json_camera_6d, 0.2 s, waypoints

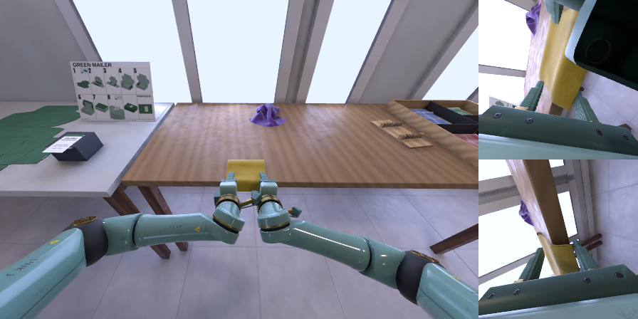R 81 86 583, -2 -34 94, -5 94 34, 56. L -27 85 582, 2 -34 94, 5 94 34, 56. Base. Head 0 42. Camera 449, 0 -74 -67
{"right": {"position": [0.081, 0.086, 0.583], "rotation": [0.999, 0.039, 0.038, -0.050, 0.938, 0.344], "gripper": 0.056}, "left": {"position": [-0.027, 0.085, 0.582], "rotation": [0.999, -0.039, -0.038, 0.049, 0.938, 0.342], "gripper": 0.056}, "base": [0.000, 0.000, 0.000], "head": [0.000, 0.732]}

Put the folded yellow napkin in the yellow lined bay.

{"right": {"position": [0.081, 0.085, 0.580], "rotation": [0.999, 0.040, 0.036, -0.049, 0.951, 0.306], "gripper": 0.056}, "left": {"position": [-0.027, 0.086, 0.579], "rotation": [0.999, -0.040, -0.036, 0.049, 0.952, 0.303], "gripper": 0.056}, "base": [0.000, 0.000, 0.000], "head": [0.002, 0.733]}
